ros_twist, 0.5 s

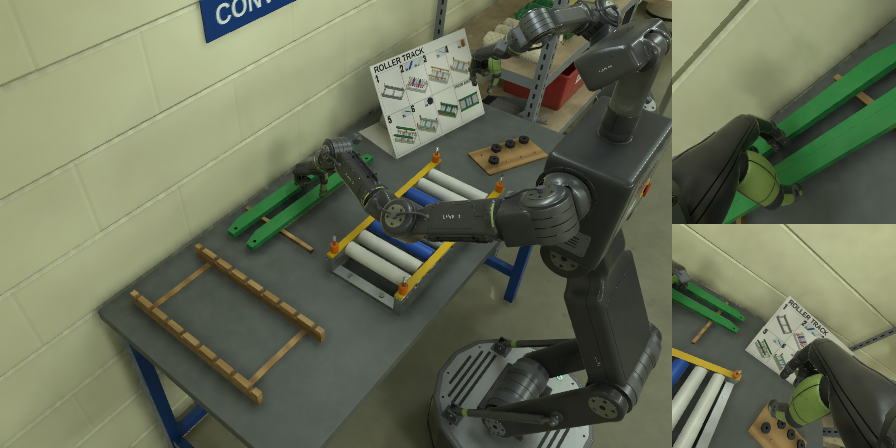R 403 -178 353, 0 0 -100, 99 -17 0, 18, tips 15 23 125, 15 70 125, 6 43 75, -10 40 66, -21 39 60. L 703 165 59, 0 0 -100, -100 3 0, 52, tips 15 -13 124, 23 -81 125, 6 -81 125, -10 -40 66, -21 -39 60. Base. Camera -157 1108 1156, 45 -55 -70, -77 -64 0

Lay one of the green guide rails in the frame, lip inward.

right_twist: {linear: {x: 0.000, y: 0.001, z: 0.000}, angular: {x: 0.00, y: 0.00, z: 0.00}}
right_gripper: {position: 0.019}
right_thumb: {thumb_x: 0.000, thumb_y: 0.000, thumb_z: 0.000}
right_index: {index_x: 0.000, index_y: 0.000, index_z: 0.000}
right_middle: {middle_x: 0.000, middle_y: 0.000, middle_z: 0.000}
right_ring: {ring_x: 0.000, ring_y: 0.000, ring_z: 0.000}
right_little: {little_x: 0.000, little_y: 0.000, little_z: 0.000}
left_twist: {linear: {x: 0.004, y: -0.001, z: -0.061}, angular: {x: 0.00, y: 0.00, z: 0.00}}
left_gripper: {position: 0.052}
left_thumb: {thumb_x: 0.000, thumb_y: 0.000, thumb_z: 0.000}
left_index: {index_x: 0.000, index_y: 0.000, index_z: 0.000}
left_middle: {middle_x: 0.000, middle_y: 0.000, middle_z: 0.000}
left_ring: {ring_x: 0.000, ring_y: 0.000, ring_z: 0.000}
left_little: {little_x: 0.000, little_y: 0.000, little_z: 0.000}
cmd_vel: {linear: {x: 0.000, y: 0.000}, angular: {z: 0.000}}
